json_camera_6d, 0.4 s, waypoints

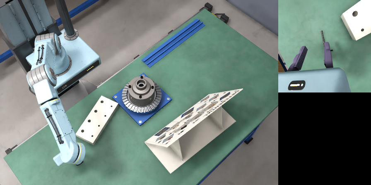R -309 259 1428, -26 13 96, 77 -56 29, 50. Base. Camera 1453, -4 -49 -87
{"arm": {"position": [-0.309, 0.259, 1.428], "rotation": [-0.576, -0.816, -0.052, 0.773, -0.565, 0.288], "gripper": 0.050}, "base": [0.000, 0.000, 0.000]}

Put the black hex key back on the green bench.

{"arm": {"position": [-0.319, 0.215, 1.392], "rotation": [-0.621, -0.767, 0.160, 0.773, -0.566, 0.288], "gripper": 0.065}, "base": [0.000, -0.001, 0.000]}
